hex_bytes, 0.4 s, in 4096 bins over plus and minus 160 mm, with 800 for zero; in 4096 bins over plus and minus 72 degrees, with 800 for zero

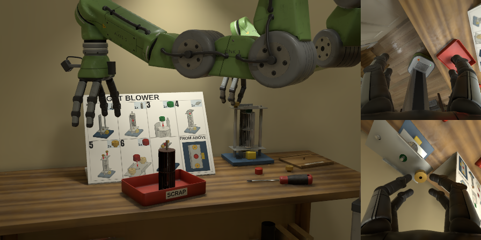R 188 215 1616, -12 99 7, -52 0 -86, 35, tips 18 -26 147, 18 25 147, -18 25 146, -18 -25 146. L -201 185 1074, 0 100 0, 30 0 96, 126, tips 18 74 147, 18 -74 147, -18 -74 147, -18 74 147. Base. Camera 1298, 0 18 98, 100 0 0

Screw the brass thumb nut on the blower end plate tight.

84689D7F67417F92BCB9D800800800800800800800800800800800800800800800800800800000800800800800800800800800800800800800800800800
